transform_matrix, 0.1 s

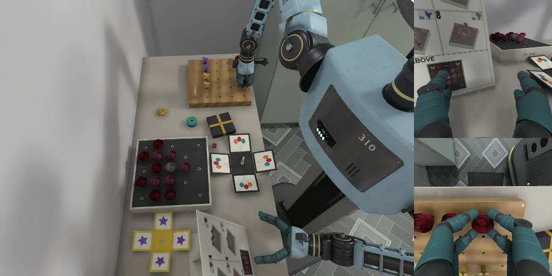R 35 -535 819, 0 0 -100, 34 94 0, 13, tips 19 -15 130, 19 14 130, -19 14 130, -19 -14 130. L 274 63 816, 80 -54 -26, -56 -83 0, 112, tips 19 66 131, 19 -66 131, -19 -66 131, -19 66 131. Base. Camera 483 142 1642, -20 -49 -85, -92 39 -1
right matrix: -0.941 0.339 -0.001 0.035 0.339 0.941 0.002 -0.535 0.002 0.002 -1.000 0.819; gripper: 0.013; thumb: 0.019 -0.015 0.130; index: 0.019 0.014 0.130; middle: -0.019 0.014 0.130; ring: -0.019 -0.014 0.130
left matrix: 0.216 -0.561 0.799 0.274 -0.147 -0.828 -0.542 0.063 0.965 0.000 -0.261 0.816; gripper: 0.112; thumb: 0.019 0.066 0.131; index: 0.019 -0.066 0.131; middle: -0.019 -0.066 0.131; ring: -0.019 0.066 0.131
base: 0.000 0.000 0.000

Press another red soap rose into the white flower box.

right matrix: -0.941 0.339 -0.001 0.035 0.339 0.941 0.002 -0.535 0.002 0.002 -1.000 0.820; gripper: 0.000; thumb: 0.019 -0.010 0.128; index: 0.019 0.005 0.127; middle: -0.019 0.004 0.126; ring: -0.019 -0.005 0.127
left matrix: 0.217 -0.561 0.799 0.274 -0.145 -0.828 -0.542 0.063 0.965 0.001 -0.261 0.816
